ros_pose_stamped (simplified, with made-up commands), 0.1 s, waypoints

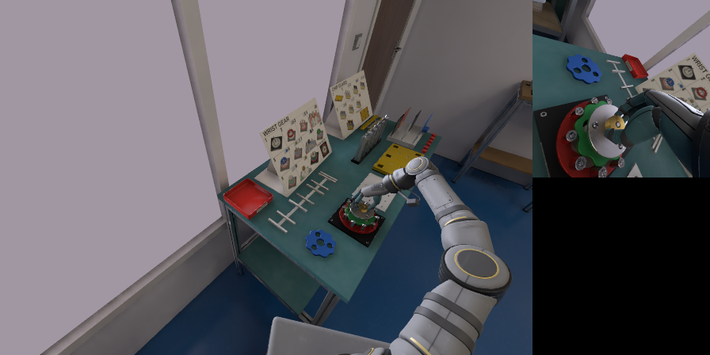R 565 -70 889, 0 -1 -100, 9 100 -1, 23, tips 17 22 104, 19 57 105, 3 58 105. Base. Camera 21 175 1483, 72 15 -68, 20 -98 0
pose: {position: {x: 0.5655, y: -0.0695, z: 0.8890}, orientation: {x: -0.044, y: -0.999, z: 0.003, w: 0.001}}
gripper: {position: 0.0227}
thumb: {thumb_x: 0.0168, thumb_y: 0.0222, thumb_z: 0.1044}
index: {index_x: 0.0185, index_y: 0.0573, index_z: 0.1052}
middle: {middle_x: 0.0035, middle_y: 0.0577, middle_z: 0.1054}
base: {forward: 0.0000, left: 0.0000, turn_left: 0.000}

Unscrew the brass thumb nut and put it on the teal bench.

pose: {position: {x: 0.5655, y: -0.0699, z: 0.8894}, orientation: {x: -0.010, y: -1.000, z: -0.002, w: 0.004}}
gripper: {position: 0.0077}
thumb: {thumb_x: 0.0110, thumb_y: 0.0368, thumb_z: 0.1001}
index: {index_x: 0.0172, index_y: 0.0465, index_z: 0.1027}
middle: {middle_x: 0.0039, middle_y: 0.0522, middle_z: 0.1035}
base: {forward: 0.0002, left: 0.0007, turn_left: 0.000}
